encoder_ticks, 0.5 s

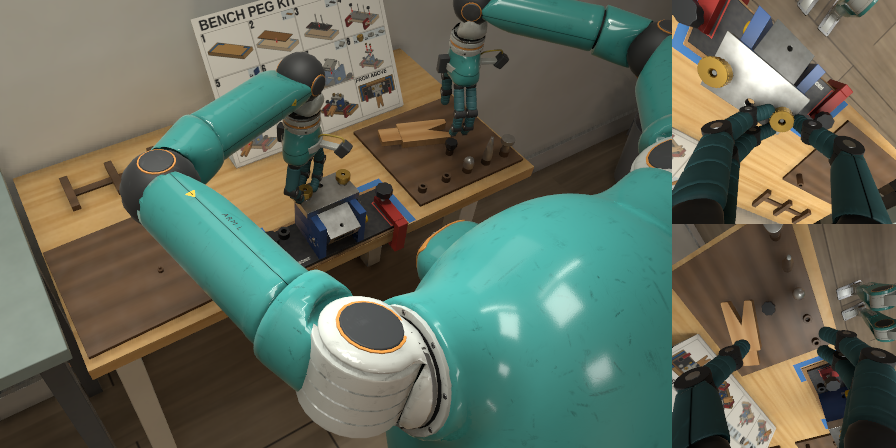R joints 77 68 -56 92 87 -92 -118, 515 -307 142, 0 0 -100, -93 38 0, 76, tips 0 -47 146, 12 46 147, -12 46 147. L joints 97 37 -76 86 -90 86 -166, 495 38 127, -2 0 -100, -58 81 1, 16, tips 0 17 146, 12 -18 147, -12 -15 146. Torso joints 461. Base. Camera -182 425 934, 54 -37 -75, -53 -85 3
2920,2826,1406,3093,3036,1000,704,76,0,-47,146,12,46,147,-12,46,147,3148,2474,1186,3030,1023,3029,164,16,0,17,146,12,-18,147,-12,-15,146,461,0,0,2048

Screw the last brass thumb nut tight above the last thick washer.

2920,2826,1406,3093,3035,1000,704,77,0,-47,146,12,46,147,-12,46,147,3149,2472,1185,3027,1023,3031,159,28,0,24,146,12,-24,147,-12,-22,146,461,0,0,2048
